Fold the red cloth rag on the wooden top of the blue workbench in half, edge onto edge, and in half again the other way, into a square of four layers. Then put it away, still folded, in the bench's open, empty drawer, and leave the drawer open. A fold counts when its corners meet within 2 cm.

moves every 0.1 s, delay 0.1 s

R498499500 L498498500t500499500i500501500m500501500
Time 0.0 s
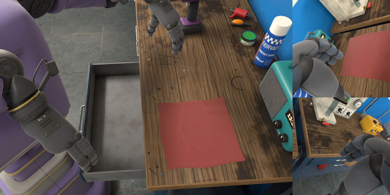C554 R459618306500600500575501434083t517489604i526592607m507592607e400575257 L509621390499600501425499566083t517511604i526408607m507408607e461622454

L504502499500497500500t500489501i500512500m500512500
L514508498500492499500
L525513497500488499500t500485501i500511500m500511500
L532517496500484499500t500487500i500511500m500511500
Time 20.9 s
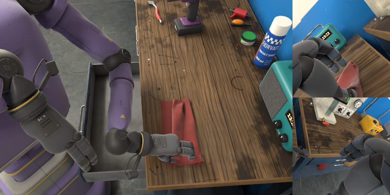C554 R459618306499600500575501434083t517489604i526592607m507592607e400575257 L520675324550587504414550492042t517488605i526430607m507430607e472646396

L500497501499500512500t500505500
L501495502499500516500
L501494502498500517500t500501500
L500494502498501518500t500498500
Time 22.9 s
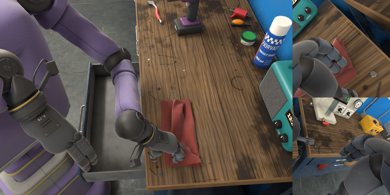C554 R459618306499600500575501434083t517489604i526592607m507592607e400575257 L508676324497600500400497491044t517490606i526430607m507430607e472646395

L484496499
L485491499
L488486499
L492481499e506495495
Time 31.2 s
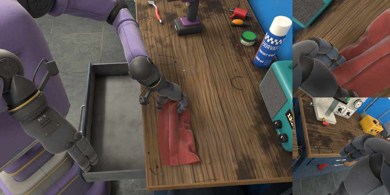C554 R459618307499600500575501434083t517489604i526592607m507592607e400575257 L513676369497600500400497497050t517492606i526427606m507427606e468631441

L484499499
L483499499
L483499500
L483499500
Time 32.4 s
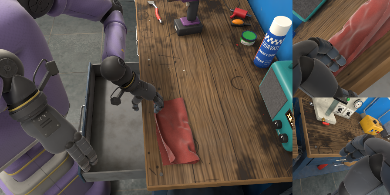C554 R459618307499600500575501434083t517489604i526592607m507592607e400575257 L494674368497600500400497497050t517492606i526427606m507427606e464633444

L494480500
L497485500
hold
hold
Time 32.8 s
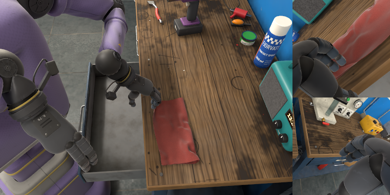C554 R459618307499600500575501434083t517489604i526592607m507592607e400575257 L493669368497600500400497497050t517492606i526427606m507427606e465632443

hold
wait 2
L507499508
L515499516
L518499519
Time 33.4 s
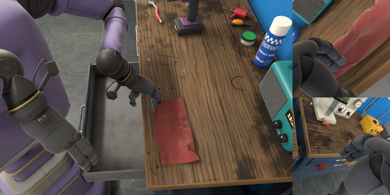C554 R459618306499600500575501434083t517489604i526592607m507592607e400575257 L495669371497600500400497497050t517492606i526427606m507427606e465628447

L517501517
L510506511
L504511505
L500512501
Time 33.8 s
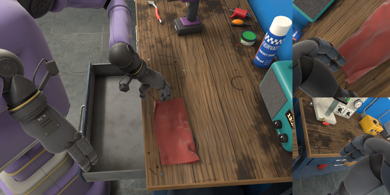C554 R459618307499600500575501434083t517489604i526592607m507592607e400575257 L502671377496600500400496497050t517492606i526427606m507427606e465623451

L499512500
L498507500
hold
hold
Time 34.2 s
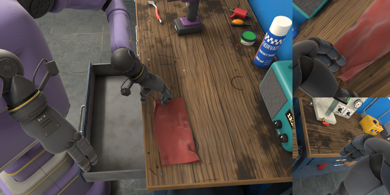C554 R459618306499600500575501434083t517489604i526592607m507592607e400575257 L502676377497600500400497497050t517492606i526427606m507427606e464625451

L493498499
L487498499
L484499499
L485499499e499501500
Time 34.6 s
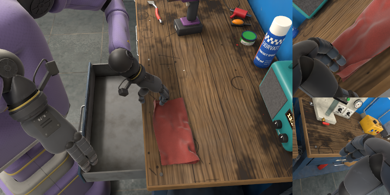C554 R459618306499600500575501434083t517489604i526592607m507592607e400575257 L499675376497600500400497497050t517492606i526427606m507427606e463625451

L486500499
L487500499
L487500499
L486500499
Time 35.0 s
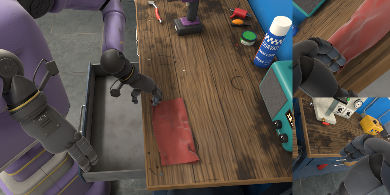C554 R459618306499600500575501434083t517489604i526592607m507592607e400575257 L493676376497600500400497497050t517492606i526427606m507427606e461627451

L486500500
L486498499
L490492494
L495487489
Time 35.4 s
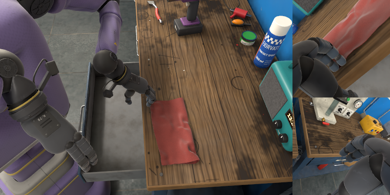C554 R459618307499600500575501434083t517489604i526592607m507592607e400575257 L488676376497600500400497497050t517492606i526427606m507427606e460628451

L499485483
L502486478
L504489473
L505490469
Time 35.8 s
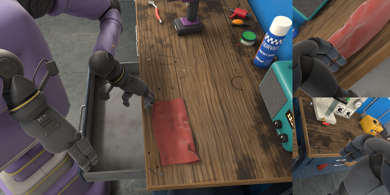C554 R459618307499600500575501434083t517489604i526592607m507592607e400575257 L488670367497600500400497497050t517492606i526427606m507427606e463637440

L504491471
L503493477
L501496488
hold
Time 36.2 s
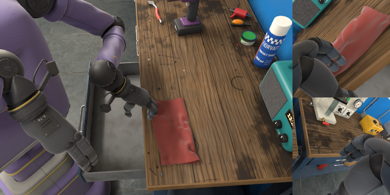C554 R459618306499600500575501434083t517489604i526592607m507592607e400575257 L490668356497600500400497497050t517492606i526427606m507427606e466643428

hold
hold
hold
L502497497500505500500t500489500i500511500m500511500
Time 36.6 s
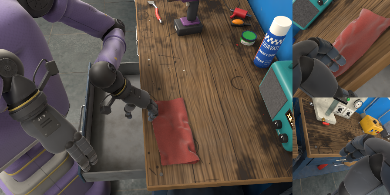C554 R459618307499600500575501434083t517489604i526592607m507592607e400575257 L490668356497600500400497497050t517492606i526427606m507427606e466643429

L505496494500510500500t500491500i500506500m500503500
L508495491500513499500t500497500m500503500
L509494489500516499500t500497500i500505500m500505500e511488504
L510493488499518499500i500503500m500502500e512486504
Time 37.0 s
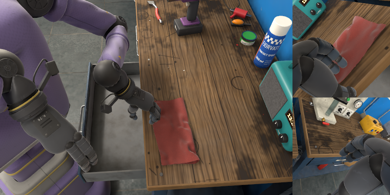C554 R459618307499600500575501434083t517489604i526592607m507592607e400575257 L494666352497600500401497516036t517485606i526434607m507434607e469639430

L510493489499518499500t501483496i500512497m500506499e510487504
L510493488499518499500t500497500i500502500m500502500e509489503
L510493488499518499500t501489498i500509498m500505499e509489501
L510493488500518499500t499506501i500498501m500498501e509489501
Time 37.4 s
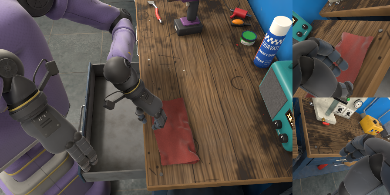C554 R459618307499600500575501434083t517489604i526592607m507592607e400575257 L499664347498600500409499542021t517476605i526440606m507440606e473634432

L510493488500518499500
L510493488499518499500i500497501m500497501
L510494488499518500500
L510494488500518500500
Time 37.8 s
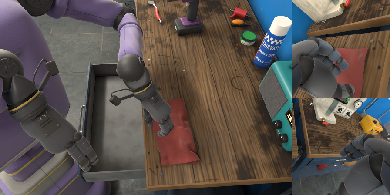C554 R459618307499600500575501434083t517489604i526592607m507592607e400575257 L504662342499600500424499565027t516481605i526438607m507438607e477630431

L510494488500518499500
L509494489499518499500
L509493489499518499500
L510493488499518499500
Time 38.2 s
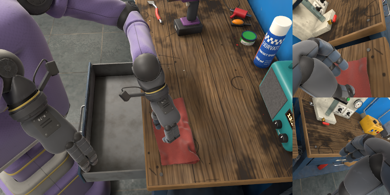C554 R459618307499600500575501434083t517489604i526592607m507592607e400575257 L509660337500600499444500583028t516482605i526438607m507438607e480627429

L510493488500518499500
L510493488500518499500
L510493488499518500500
L509494488499518500500
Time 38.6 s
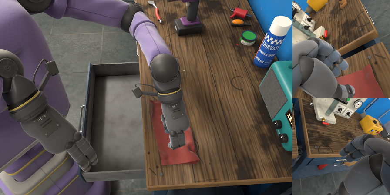C554 R459618306499600500575501434083t517489604i526592607m507592607e400575257 L514658331500600498469501595028t516482605i526438607m507438607e484625423

L508494489500517499500
L506495492500513499500
L504496494499509499500
L502497497500505499500
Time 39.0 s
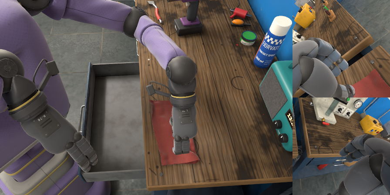C554 R459618306499600500575501434083t517489604i526592607m507592607e400575257 L518657328500600497488503599028t516482605i526438607m507438607e486624417

hold
L498498500500500500500
hold
L498499501500499500500t500506500i500494500m500494500
L497500505500495500500t500511500i500489500m500489500
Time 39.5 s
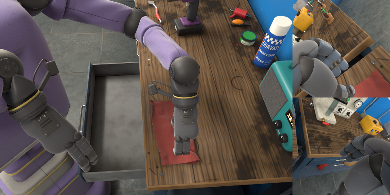C554 R459618307499600500575501434083t517489604i526592607m507592607e400575257 L518657327500600498490502599030t516483605i526437607m507437607e486624417

L496501509501491501500
L495502514501488501500
L494503516501485501500
L493504518501483502500
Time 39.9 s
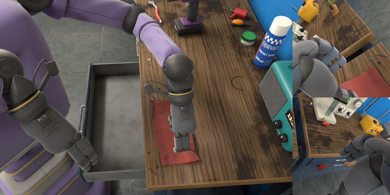C554 R459618307499600500575501434083t517489604i526592607m507592607e400575257 L516658333499600499472501596049t516492605i526428607m507428607e484624423

L493503518501482502500
L493504518502482502500
L493504518502483502500
L493504518501483502500
